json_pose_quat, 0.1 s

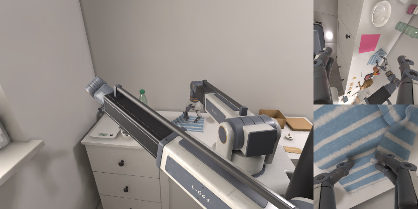R 229 -703 819, 9 -6 -99, 89 -45 11, 41, tips 0 -32 145, 12 27 147, -12 27 147. L 521 -326 1039, -21 -52 -83, 23 -85 47, 126, tips 0 75 145, 12 -74 147, -12 -74 147. Camera 242 363 1478, 18 -87 -46, -98 -18 -5
{"right": {"position": [0.229, -0.703, 0.819], "rotation": [0.049, 0.850, 0.523, 0.026], "gripper": 0.041, "thumb": [0.000, -0.032, 0.145], "index": [0.012, 0.027, 0.147], "middle": [-0.012, 0.027, 0.147]}, "left": {"position": [0.521, -0.326, 1.039], "rotation": [0.260, 0.953, 0.084, -0.131], "gripper": 0.126, "thumb": [0.000, 0.075, 0.145], "index": [0.012, -0.074, 0.147], "middle": [-0.012, -0.074, 0.147]}}

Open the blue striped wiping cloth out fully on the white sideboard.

{"right": {"position": [0.230, -0.704, 0.817], "rotation": [0.043, 0.851, 0.524, 0.024], "gripper": 0.058, "thumb": [0.000, -0.044, 0.146], "index": [0.012, 0.030, 0.147], "middle": [-0.012, 0.030, 0.147]}, "left": {"position": [0.521, -0.327, 1.039]}}
